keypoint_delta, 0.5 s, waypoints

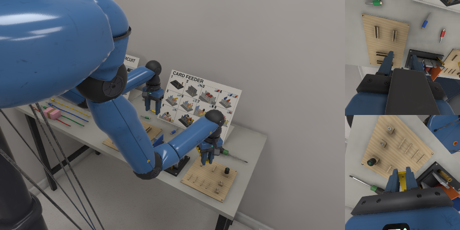R 190 761 763, 0 100 0, -96 0 -29, 21. L -62 684 1027, 0 100 0, 86 0 -51, 50. Base. Camera 855, 3 57 82, 100 -5 0

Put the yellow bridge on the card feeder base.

R438490483481500483520500519 L500500500 B500500500
